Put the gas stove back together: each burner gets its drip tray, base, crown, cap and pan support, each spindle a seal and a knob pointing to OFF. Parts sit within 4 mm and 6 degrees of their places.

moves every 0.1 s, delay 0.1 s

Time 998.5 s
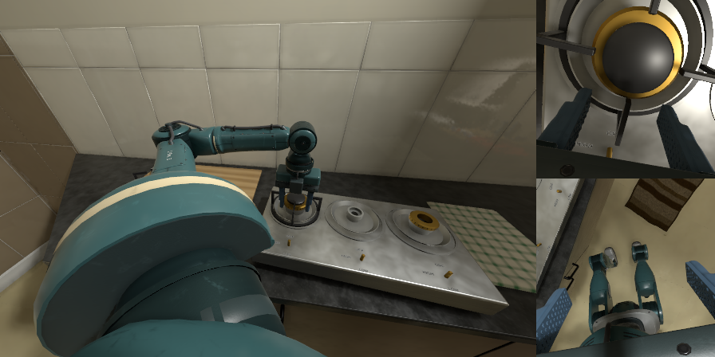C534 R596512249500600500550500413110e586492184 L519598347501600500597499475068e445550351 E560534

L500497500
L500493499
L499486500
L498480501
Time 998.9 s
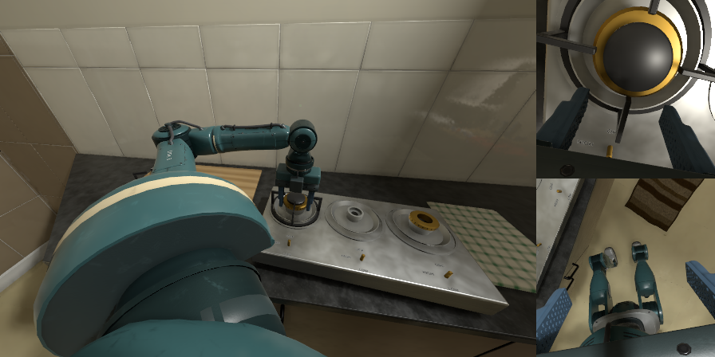C534 R596512249500600500550500413110e586491184 L519597347501600500597499475068e445549351 E560534

L491479506
L482483514
L472489522500499500500
L464492528501498500500
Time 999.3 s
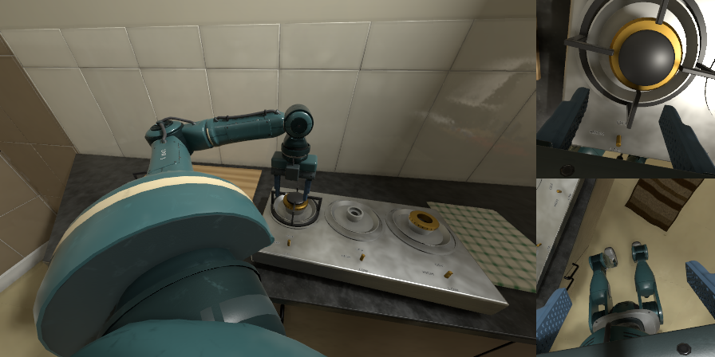C534 R596512249500600500550500413110e586492184 L515589350501600500597499475068e441547349 E560534

L458495530501498501500e466481476
L456497528501498501500e468483474
L455499527502497500500e471483473
L454501526503496500500
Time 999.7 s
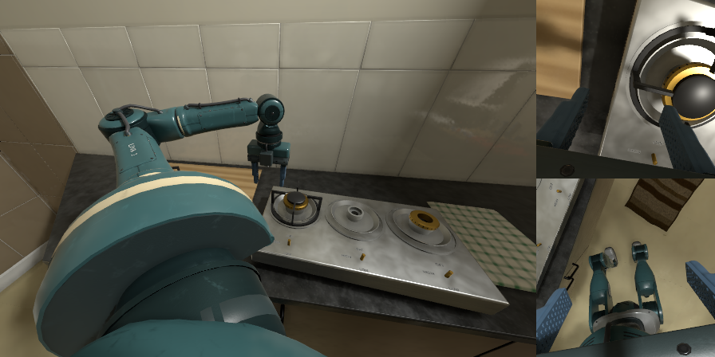C534 R596512249500600500550500413110e586491184 L498586362501600501597499478068e427538339 E560534

L455501525503495500500
L457500524503495501500
L456498524503495501500
L454498524503496500500
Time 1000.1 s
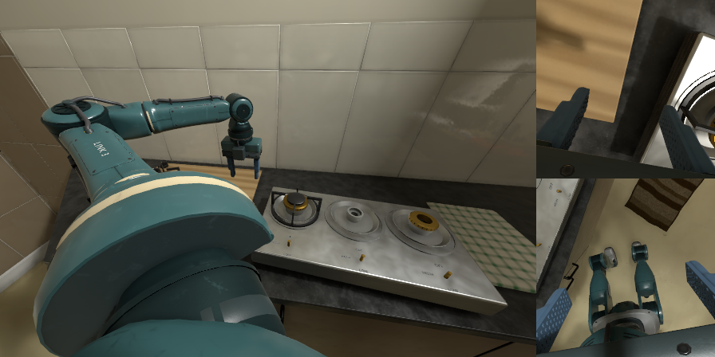C534 R596513249500600500550500413110e586492184 L478587373501600505599500484068e417532328 E560534

L453498524502496500500
L454498525502495500500e492501488
L455499524503495501500
L453500519504495501500
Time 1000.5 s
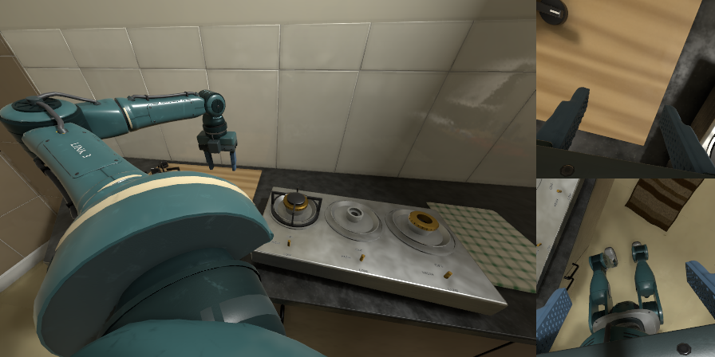C534 R596512249500600500550500413110e586492184 L458586384501600508600500491068e413530321 E560534

L450500513504494501500
L448500507504494500500
L447501504504493500500
L448501503504493501500
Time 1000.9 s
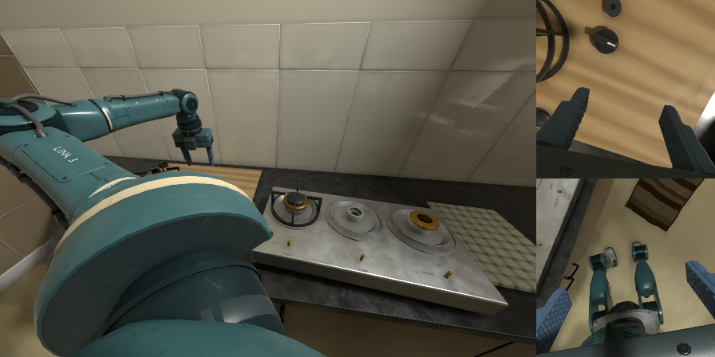C534 R596512249500600500550500413110e586492184 L436586390499599514600501499068e409530314 E560534

L448500503504493501500
L450499504504493500500
L449499504504493500500
L449500504504493501500
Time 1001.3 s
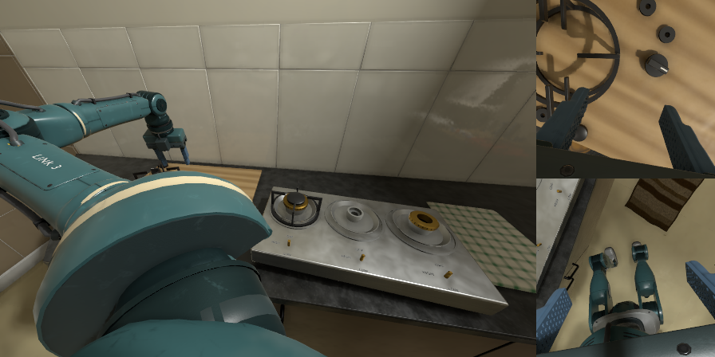C534 R596512249500600500550500413110e586492184 L416586391498598519600501509068e406531307 E560534

L449501501503494501500
L450503496502495501500
L451504490502496500500
L452504484502498500500
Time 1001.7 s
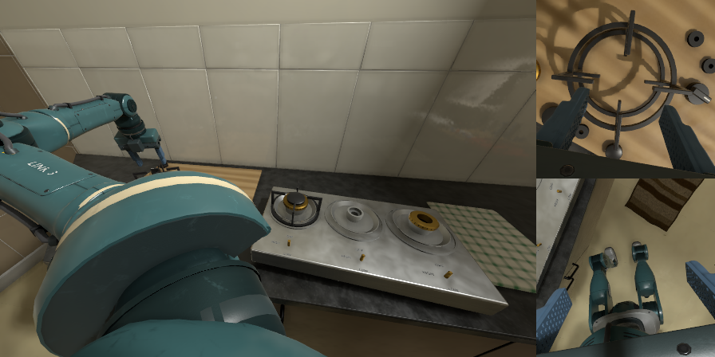C534 R596512249500600500550500413110e586492184 L391587392495597523598500519068e404534305 E560534

L451503481502498501500
L451503480501498501500
L453506481501498500500
L457512484501498500500
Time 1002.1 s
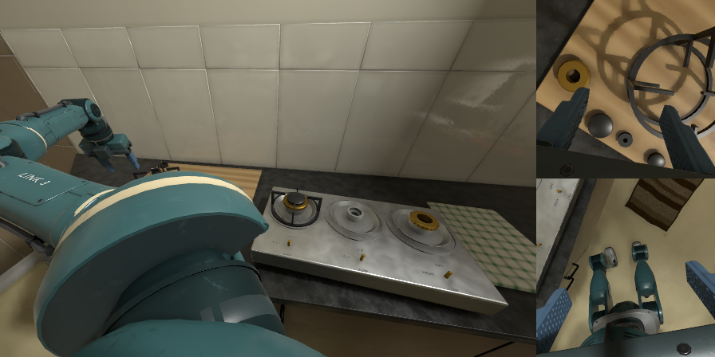C534 R596512249500600500550500413110e586492184 L370588384494596526597500522068e402538301 E560534

L465522489
L475535495
L484542500
L489542503
